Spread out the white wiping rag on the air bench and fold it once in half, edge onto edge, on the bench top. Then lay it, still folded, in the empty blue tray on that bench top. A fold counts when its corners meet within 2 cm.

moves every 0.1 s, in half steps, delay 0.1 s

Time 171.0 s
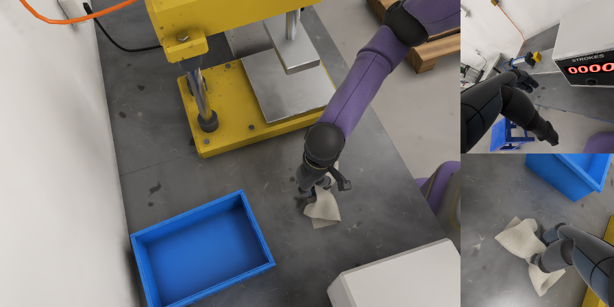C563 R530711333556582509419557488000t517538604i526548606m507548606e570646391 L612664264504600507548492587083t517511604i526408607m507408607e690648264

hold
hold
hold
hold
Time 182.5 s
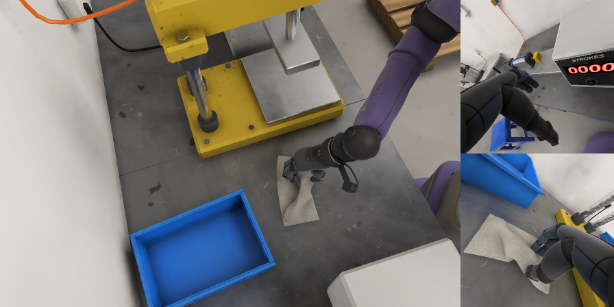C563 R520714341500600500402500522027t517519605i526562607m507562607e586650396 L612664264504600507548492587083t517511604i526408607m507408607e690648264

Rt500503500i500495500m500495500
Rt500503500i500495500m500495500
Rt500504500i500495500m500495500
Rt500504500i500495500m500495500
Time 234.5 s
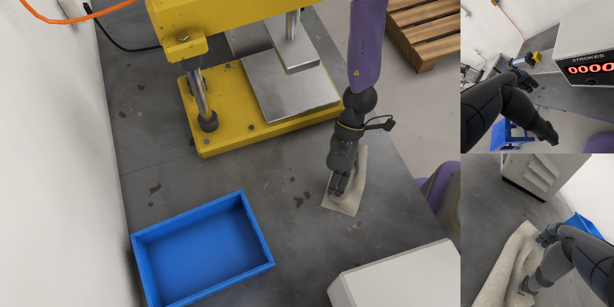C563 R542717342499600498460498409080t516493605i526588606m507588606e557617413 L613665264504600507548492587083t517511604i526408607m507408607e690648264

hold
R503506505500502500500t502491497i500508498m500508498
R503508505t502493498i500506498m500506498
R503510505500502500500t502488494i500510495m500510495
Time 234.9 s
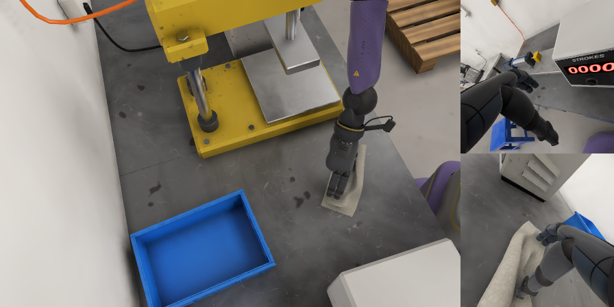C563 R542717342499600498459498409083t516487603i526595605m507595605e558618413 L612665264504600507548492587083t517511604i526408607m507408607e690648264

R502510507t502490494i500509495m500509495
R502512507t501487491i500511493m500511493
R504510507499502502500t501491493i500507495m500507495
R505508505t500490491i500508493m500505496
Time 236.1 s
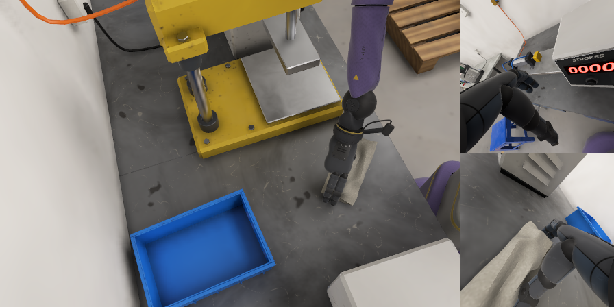C563 R542720343499600499456499410083t517469590i526612593m507612593e559620412 L612665264504600507548492587083t517511604i526408607m507408607e690648264

R501464502t500500499
R502448501t500500499
R504440499t500500501
R504432499t500500501e472442505
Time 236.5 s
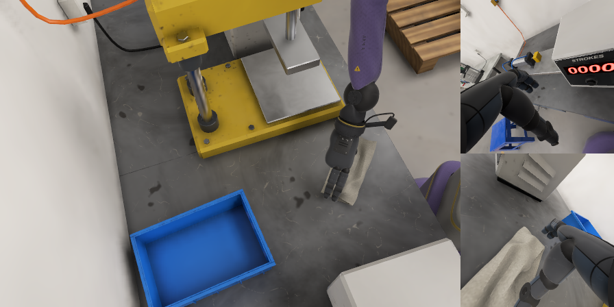C563 R542711343499600498456498410083t517469590i526612593m507612593e557613415 L612664264504600507548492587083t517511604i526408607m507408607e690648264

R504430499
R504456499
hold
R502496501
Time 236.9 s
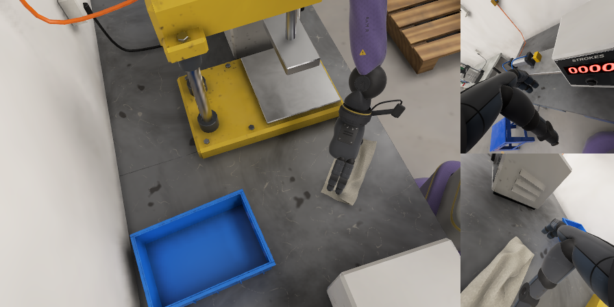C563 R542702343499600498456498410083t517469591i526612593m507612593e553604416 L612665264504600507548492587083t517511604i526408607m507408607e690648264

hold
R503498503t500503503i500494505m500494505
R508500510t500510508i500488509m500488509
R511504520t500511508i500488509m500488509
R514508524t500509506i500487508m500487508
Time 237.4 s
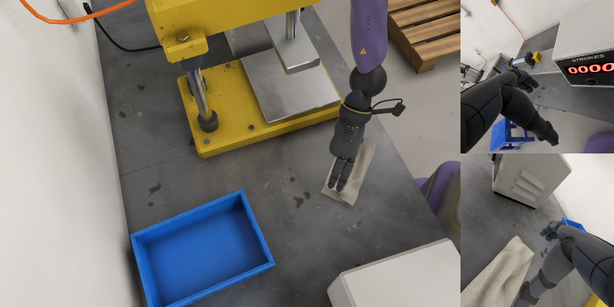C563 R543702345499600498456498410083t517477597i526602601m507602601e555604417 L612665264504600507548492587083t517511604i526408607m507408607e690648264

R515510523t500505503i500489505m500489505
R509506513t500504503i500494503m500494503
Rt500505503i500496502m500496502
Rt500506503i500498501m500498501
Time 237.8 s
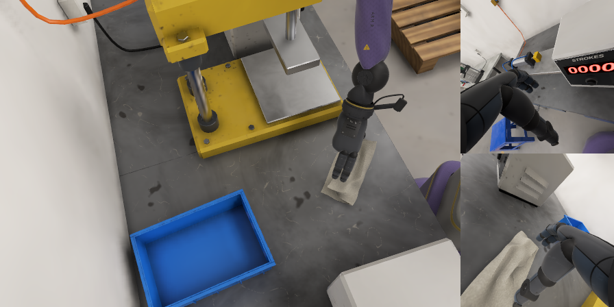C563 R544704348499600498456498410083t517484602i526592606m507592606e558605419 L612665264504600507548492587083t517511604i526408607m507408607e690648264

Rt500509504i500498501
Rt500520505i500489501m500495501
Rt500505502i500496500m500496500
Rt500506501i500497500m500499500
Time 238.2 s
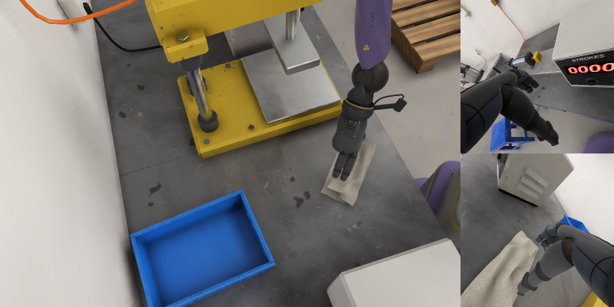C563 R544704348499600498456498410073t517498607i526586607m507586607e558605419 L612665264504600507548492587083t517511604i526408607m507408607e690648264

R504500501500498500500t500517502i500487500m500495500
R504516507502492499500t500505501i500495500m500498500
R505534514505486497500t500492498i500503499m500503499
R503538511i500506499m500506499
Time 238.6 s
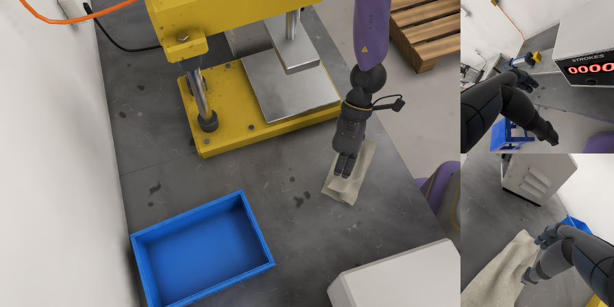C563 R545708349500600500461500408065t517502607i526583607m507583607e557607418 L612665264504600507548492587083t517511604i526408607m507408607e690648264

R503536505500496500500t500491498
R504536501500498500500
R502534501t500496499i500503500m500503500
R501520502i500503500m500503500
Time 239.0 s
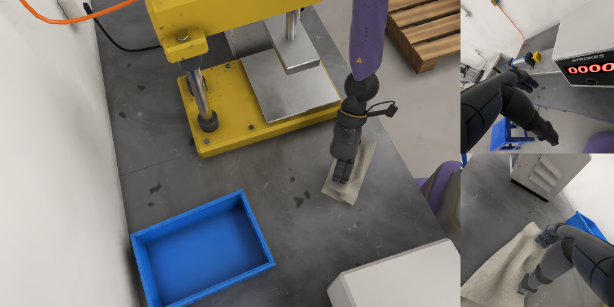C563 R545717350500600500464500407079t517493605i526587606m507587606e559614416 L612664264504600507548492587083t517511604i526408607m507408607e690648264

R504506507500502500500t500495499i500506500m500506500
R506506510t501495499i500506500m500506500
R506508510t501494498i500506499m500506499
R506508510502502501500t501492496i500507497m500507497
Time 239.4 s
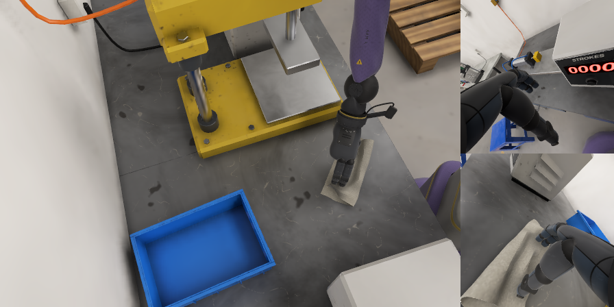C563 R545717350500600499463499407083t517489604i526593606m507593606e561615417 L612665264504600507548492587083t517511604i526408607m507408607e690648264

R506510510t501491495i500509495m500509495
R504510509502502499500t501491494i500508495m500508495
R504508509t501492494i500509495m500509495
R504508507502502501500t501492494i500508496m500508496
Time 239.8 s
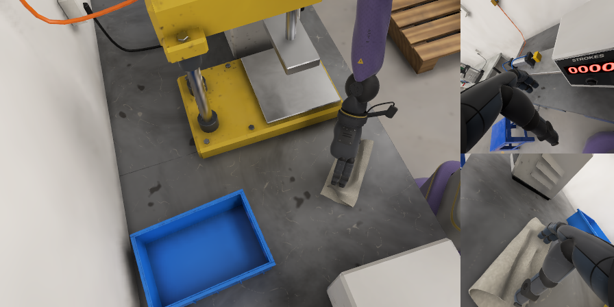C563 R546718352500600499462499408083t517479598i526602601m507602601e562616418 L612665264504600507548492587083t517511604i526408607m507408607e690648264

R504508507t500494496i500506496m500506496
R506506508t499497499i500502499m500502499
R506504508502502499500i500497501m500498501
R506504508t499501501
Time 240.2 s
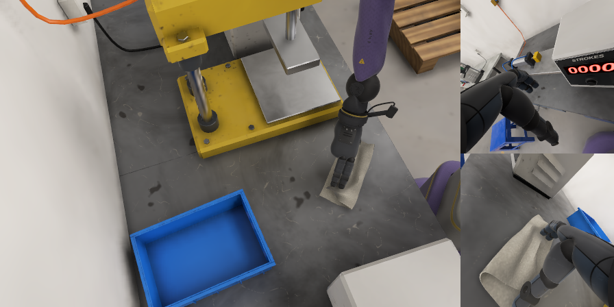C563 R546719352499600499461499408083t517474595i526608597m507608597e564617418 L612664264504600507548492587083t517511604i526408607m507408607e690648264

R506506508502502499500t500501500i500498501m500498501
Rt500500499i500499500m500499500
R506502510
R506480508
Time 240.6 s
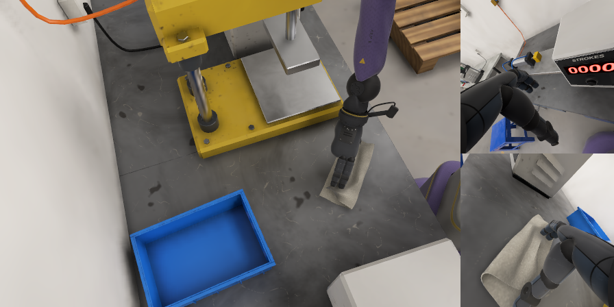C563 R547719353500600499460499408083t517474594i526609596m507609596e565617419 L612665264504600507548492587083t517511604i526408607m507408607e690648264

R505456505502502499500t500502502i500492505m500492505
R507448504502512501500t500509506i500487508m500487508
R513456507502520501500t500510507i500488508m500488508
R518466511500528500500t500508505i500495503m500495503e523484523
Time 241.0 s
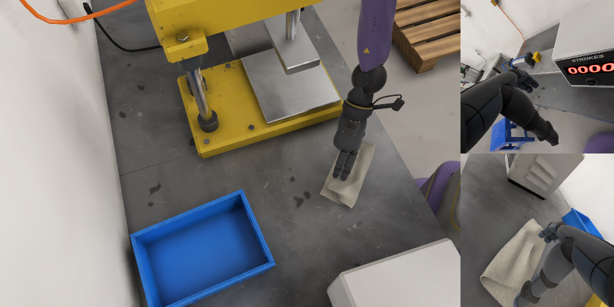C563 R548710354500600500453501412083t517480599i526597604m507597604e564610422 L612665264504600507548492587083t517511604i526408607m507408607e690648264

R517474513500532500500t500505503i500496502m500496502e535494524
R517476513500534500500t500505502e541500523
R519476515500534500500i500493502m500496502e548502523
R519474515499534502500t501516504i500482503m500490503e566510526
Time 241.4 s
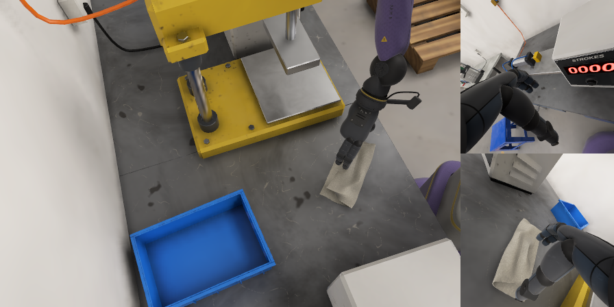C563 R551705357501600501432501426083t517487603i526593606m507593606e573609427 L612665264504600507548492587083t517511604i526408607m507408607e690648264

R519474513499534502500t500502501i500499500m500499500e588520525
R519476513500534500500t500497500i500504499m500504499e598524522
R517478513500530500500e588522513
R512486509500518500500
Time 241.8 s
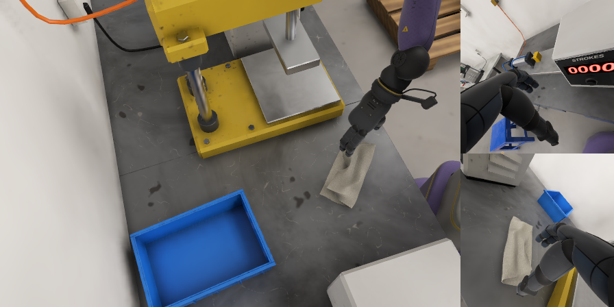C563 R555700360500600500416501446083t517489604i526592606m507592606e593613431 L613665264504600507548492587083t517511604i526408607m507408607e690648264

hold
hold
hold
hold
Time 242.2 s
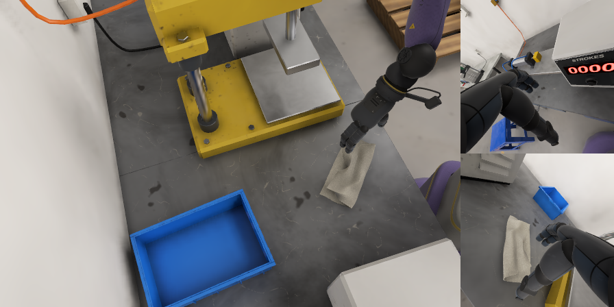C563 R555700360501600500415501447083t517488604i526592606m507592606e594614432 L612664264504600507548492587083t517511604i526408607m507408607e690648264

hold
R502498499
hold
R504498499
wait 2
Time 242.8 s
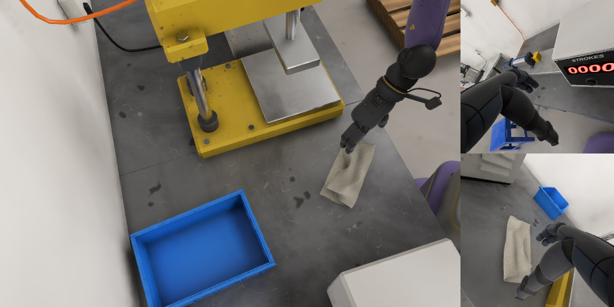C563 R555700360501600500415501447083t517488604i526592606m507592606e594614432 L612665264504600507548492587083t517511604i526408607m507408607e690648264

R502496501
R497500497499494502500t500505502i500498501m500499501
R489506489499478502500t500518504i500489502m500494501
R482510483500468500500t500508502i500495501m500498500
R480512480500464500500t500497499i500500499
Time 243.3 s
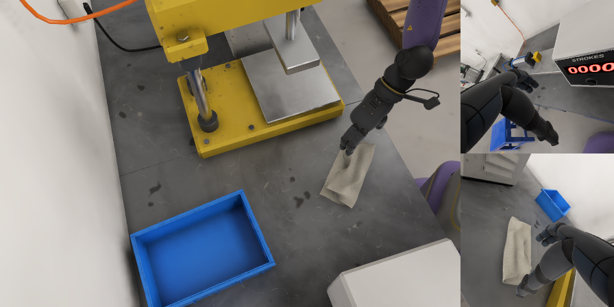C563 R554701358500600500421500439075t517497606i526588607m507588607e587613431 L612664264504600507548492587083t517511604i526408607m507408607e690648264

R480512480498464501500i500503499
R480510480498464501500
R482510481500466500500
R480512482500466500500
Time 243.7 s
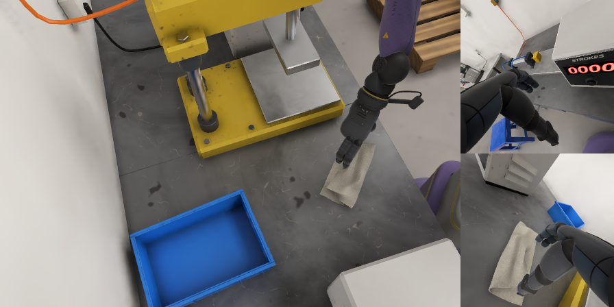C563 R549704354499600499441499420083t517491605i526590606m507590606e572610426 L612664264504600507548492587083t517511604i526408607m507408607e690648264

R482514483499464502500
R484514483499464502500
R489520487500474500500
R493530494
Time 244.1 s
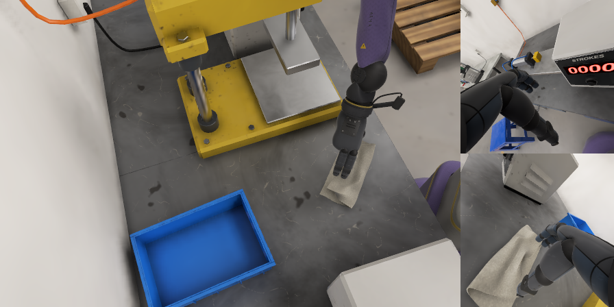C563 R544708350499600499463499407083t517491605i526590606m507590606e560610420 L612665264504600507548492587083t517511604i526408607m507408607e690648264

R499536498
R502540501
R502530501t500497499i500503500m500503500
R501514502
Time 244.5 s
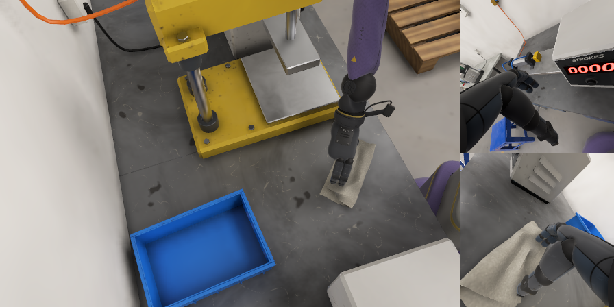C563 R544717349499600499465499406083t517490604i526590606m507590606e562616417 L612664264504600507548492587083t517511604i526408607m507408607e690648264

R504508507500502500500t500496498i500506498m500506498
R504510509500504500500t500495498i500506498m500506498
R504512509502504501500t501492496i500509496m500509496
R504512509502504501500t502492495i500507496m500507496
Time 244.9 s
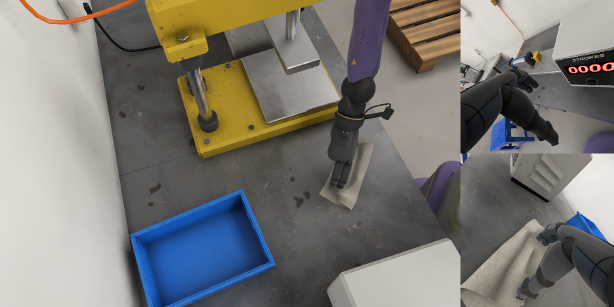C563 R544717349499600498464498407083t516487603i526595605m507595605e562617417 L612665264504600507548492587083t517511604i526408607m507408607e690648264

R506512510500504500500t502490493i500509494m500509494
R506512510t502491494i500507495m500507495
R504510507500504500500t502490493i500508494m500508494
R504508507500506500500i500507496m500507496
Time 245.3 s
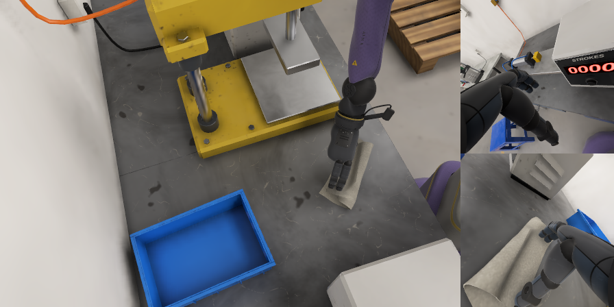C563 R544719350499600499463499407083t516477596i526604599m507604599e564618418 L612665264504600507548492587083t517511604i526408607m507408607e690648264

R505508505t502492494i500508494m500508494
R505506505502504501500t501497498i500503498m500503498
R503506503t500498498i500501498m500502498
R503504503500504500500t499501500i500499500m500499500
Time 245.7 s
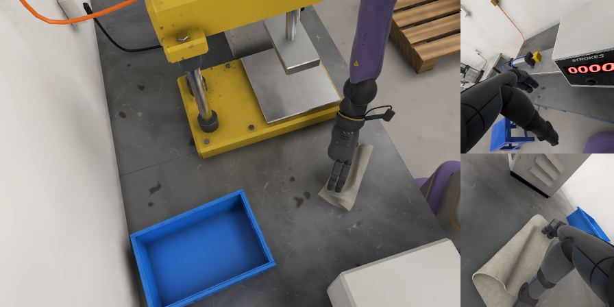C563 R544720351499600499460498408083t518469591i526612593m507612593e566620418 L612665264504600507548492587083t517511604i526408607m507408607e690648264

R505506505
R504508507502504501500t499501500i500500501m500501500
R504508507t501500500i500501500m500501500
Rt501499500i500501500m500501500
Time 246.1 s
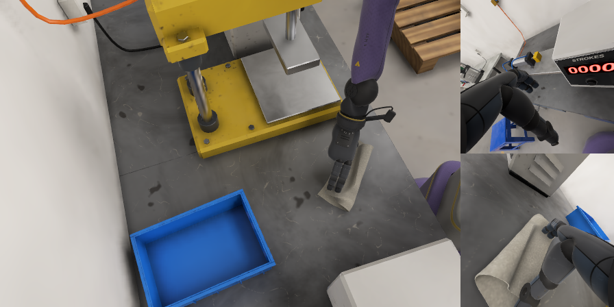C563 R545721351499600498459498409083t516470591i526613592m507613592e568621418 L612664264504600507548492587083t517511604i526408607m507408607e690648264

hold
Rt502499499
hold
Rt501500499
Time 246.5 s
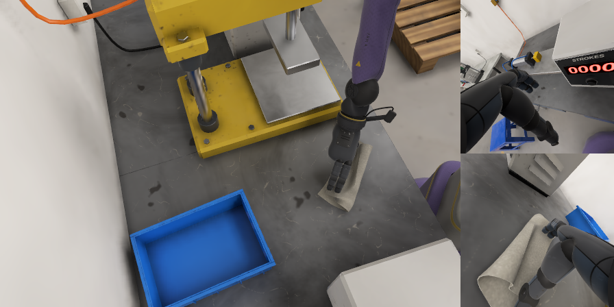C563 R545721351499600498458498409083t516469590i526613592m507613592e568621418 L612665264504600507548492587083t517511604i526408607m507408607e690648264

hold
R503496505
R503474505t502500500
R503456503t501506506i500487509m500487509
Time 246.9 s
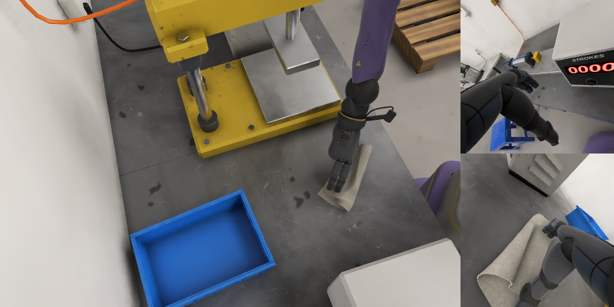C563 R545720351499600499458498409083t517469590i526613592m507613592e567619419 L612665264504600507548492587083t517511604i526408607m507408607e690648264

R505446503t500511510m500487510
R511452505500510500500i500487509m500487509
R514464508500524500500t500507505i500488507m500488507e525486521
R517474513500532500500t500504502i500488505m500488505
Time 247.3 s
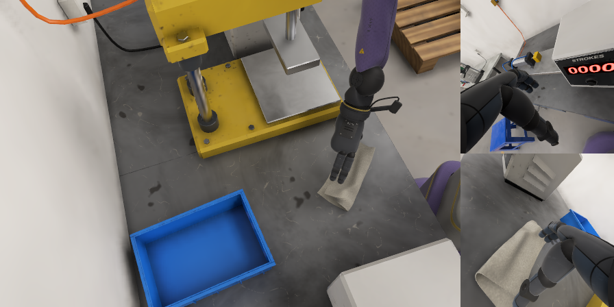C563 R546710352499600499453499412083t517479599i526599602m507599602e569612424 L612664264504600507548492587083t517511604i526408607m507408607e690648264

R519478513498534499500t500505502i500488503m500488503
R519478515500534500500t500506503i500490501m500490501
R521478516500534500500t500508504i500488501m500488501
R521482516500534500500t500507503i500494500m500494500
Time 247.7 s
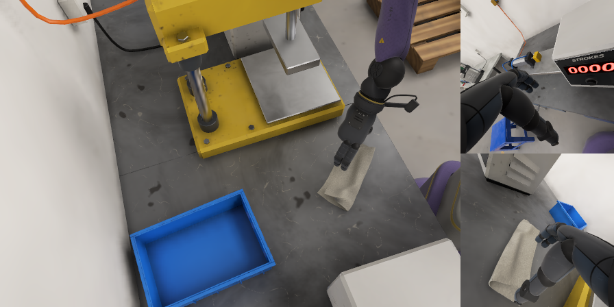C563 R549705355499600499432499427083t517485602i526585606m507585606e582614428 L612665264504600507548492587083t517511604i526408607m507408607e690648264

R521484516501536498500t500512503i500495500m500495500
R519486513500536500500t500510502
R515490512500534500500t500508501
R514492510500534500500t499505500
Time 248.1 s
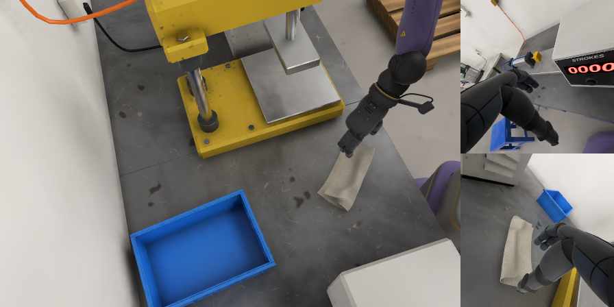C563 R553703358500600499415499448066t517497606i526579606m507579606e596618430 L612665264504600507548492587083t517511604i526408607m507408607e690648264

R516492510500534500500t500504500e556522492
R516492510500534500500t500506501i500494500m500497500e556522490
R516494510500534500500t501521500i500484499m500491500e558524484
R516494510499534502500t500506500i500495500m500498500e557524480
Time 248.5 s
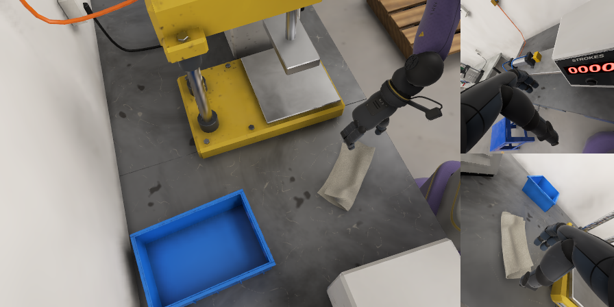C563 R556701360500600500404500471056t517504606i526576607m507576607e609623427 L612665264504600507548492587083t517511604i526408607m507408607e690648264

R515496512500536500500t500495499i500505500m500505500
R516496510500536500500e544520481
R516494510500534500500e529514485
R515494512500534500500e517510490
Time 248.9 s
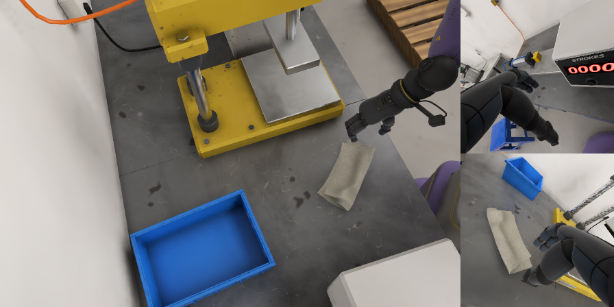C563 R559701363500600500400500498057t517504606i526577607m507577607e618627423 L612664264504600507548492587083t517511604i526408607m507408607e690648264

R513494512500534500500e511510490
R514496510500534500500e505512489
R516496510500534500500e504510491
R512496509500526500500e502508494
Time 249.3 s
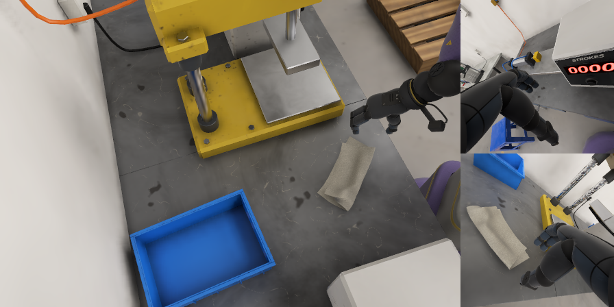C563 R562700365500600500403500524060t517503606i526578607m507578607e620629421 L612664264504600507548492587083t517511604i526408607m507408607e690648264

R507496504500514500500e502504499
Re501502498
hold
hold
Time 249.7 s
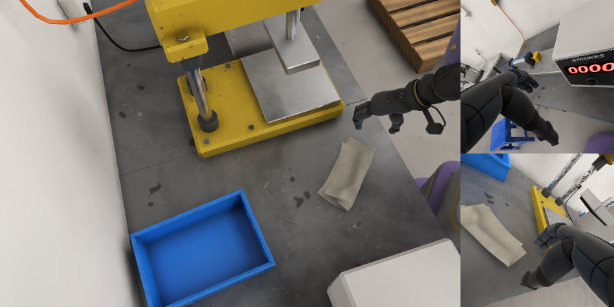C563 R563700366500600500406500533060t517503606i526578607m507578607e620630421 L612664264504600507548492587083t517511604i526408607m507408607e690648264

hold
R501498502
R499498504
hold
hold
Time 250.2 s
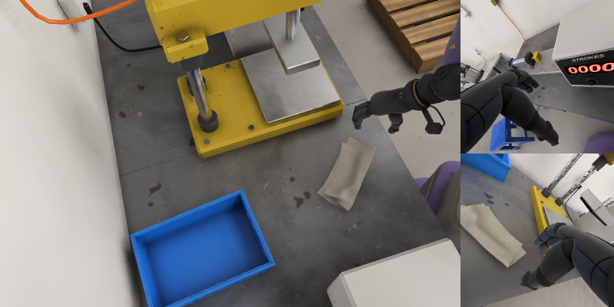C563 R562700366500600500406500533060t517503606i526578607m507578607e620629421 L612665264504600507548492587083t517511604i526408607m507408607e690648264

hold
R491500487499514502500t500505500i500495500m500495500e486524484
R480502474499530502500e469548467
R475502469500536500500i500495500m500495500e464556457
R477502469500536500500t500501500i500499500m500499500e462550455
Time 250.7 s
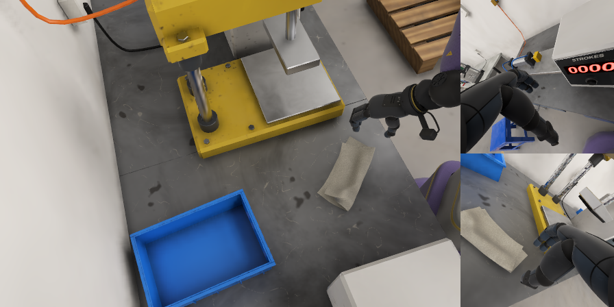C563 R559700362499600499411500546052t517507606i526574607m507574607e615637415 L612665264504600507548492587083t517511604i526408607m507408607e690648264

R477502469500536500500t500510499i500493499m500496499e459548452
R477502469500534500500t499503500i500497500m500497500e462544449
R477502469500534500500t500513499i500490499m500494500e474544441
R477502471500536500500t500498500i500501500m500501500e484542436
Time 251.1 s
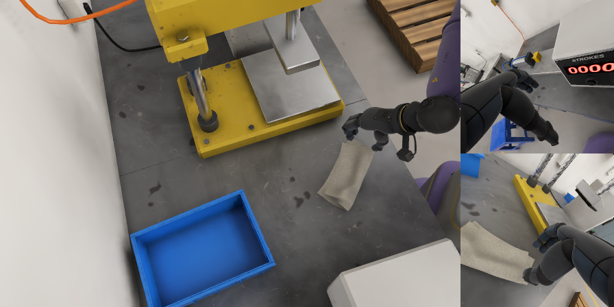C563 R554702355499600500427500568042t517512605i526570606m507570606e607647404 L612664264504600507548492587083t517511604i526408607m507408607e690648264

R479504472500536500500i500502500m500502500
R479502470500534500500
R477502469500536500500
R477502471500536500500
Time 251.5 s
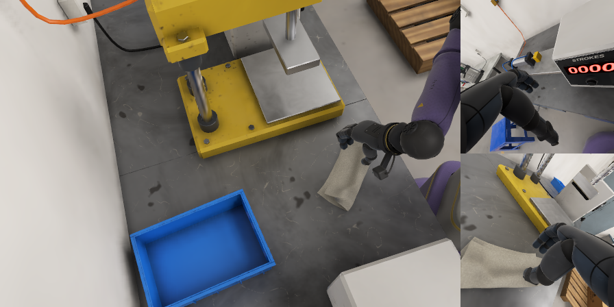C563 R548703349500600500448500585044t517511605i526570606m507570606e604655388 L612665264504600507548492587083t517511604i526408607m507408607e690648264

R477502471500534500500
R477502469499534502500
R477502469499536502500
R477502471500536500500e494514412
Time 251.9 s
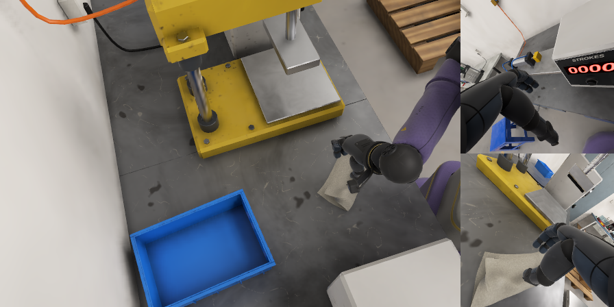C563 R543704342499600500472500596044t517511605i526570606m507570606e600660373 L612665264504600507548492587083t517511604i526408607m507408607e690648264

R477502471500536500500e504510400
R479502470500534500500e499502402
R479502470500534500500e486494412
R480502472500532500500e481490423
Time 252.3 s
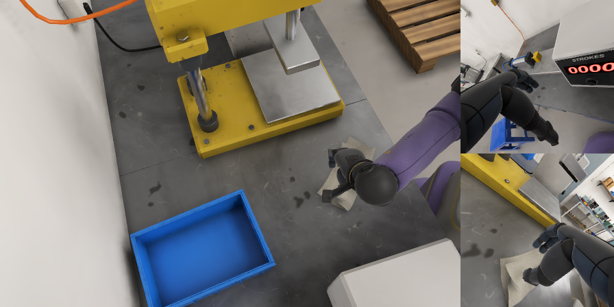C563 R537705335500600500499500600044t517511605i526570606m507570606e599660352 L612665264504600507548492587083t517511604i526408607m507408607e690648264

R488500482499520502500e486492453
hold
hold
R503498503500500500500
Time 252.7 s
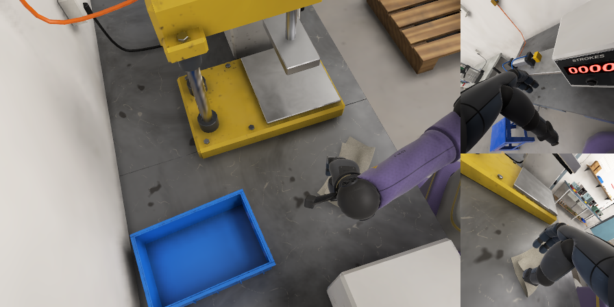C563 R535706332499600500512500599044t517511605i526570606m507570606e597659346 L612665264504600507548492587083t517511604i526408607m507408607e690648264

R503500503t500506500i500495500m500495500
R510514511502502499500e499502512
R515530521502504499500i500495500m500495500e498504524
R513534520502504499500t500503500m500499500e495502526
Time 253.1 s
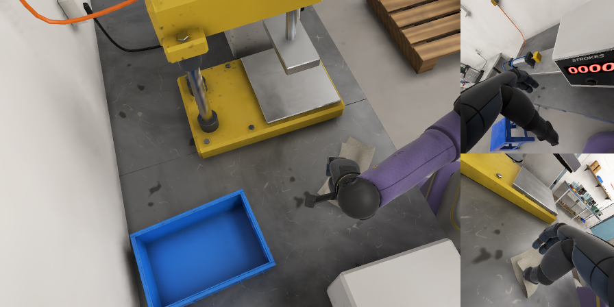C563 R536708334500600501513499599036t517515605i526566606m507566606e597660349 L612665264504600507548492587083t517511604i526408607m507408607e690648264

R511532513500504500500t501515497i500490497m500495499e493500517
R506528508t500506499i500495499m500498499e494500509
R503524505t501515496i500488497m500493499e492500506
R501512504t500499501i500499501m500501501
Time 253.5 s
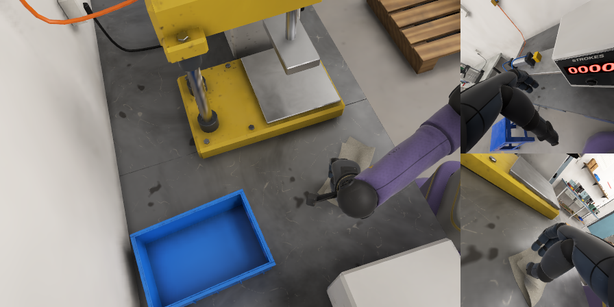C563 R537716336500600502515498599021t518524604i526561605m507561605e596660352 L612665264504600507548492587083t517511604i526408607m507408607e690648265

R502502507502500501500t500509498i500492498m500497500
R504500507t499498501i500499500m500501501
R504500507t501513496i500488496m500495499
R504500509501500498500t503524489i500480491m500490497
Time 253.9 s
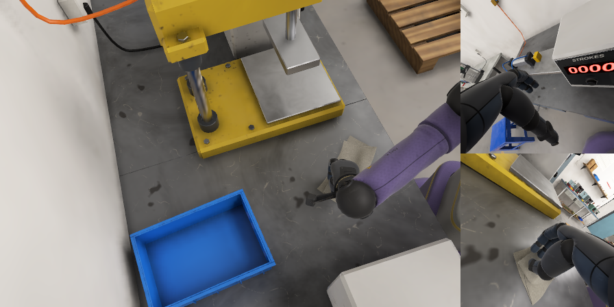C563 R537717337500600502515498599011t517530603i526557605m507557605e596660353 L612665264504600507548492587083t517511604i526408607m507408607e690648265

R504500507t504528485i500478489m500489496
R503498505502500501500t503520489i500482491m500493498
Rt502512494i500487494m500496499
Rt499487507i500503504m500503504
